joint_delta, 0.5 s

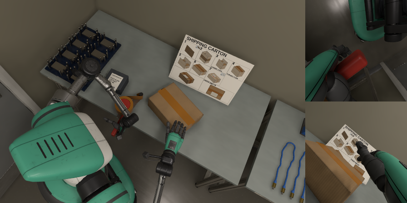R joints 14 40 -14 135 36 -45 10, 492 -93 977, 51 34 -79, 65 45 62, 0, tips 55 104 75, 21 110 122, 4 111 125, -13 109 121, -32 103 103. L joints 95 38 -114 120 89 -92 22, 260 175 819, -48 76 -44, -16 42 89, 96, tips 15 34 108, 21 -125 111, 4 -127 112, -13 -124 110, -29 -120 89. Torso joints 230. Base. Camera 133 -267 2122, 30 30 -91, 82 -57 8

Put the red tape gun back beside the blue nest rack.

R499500499499499502499501t501500500i500500500m500500500r500500500l499501499 L526497541516501535503500t500495506i500502502m500503502r500499500l500500499 T501 B500500500
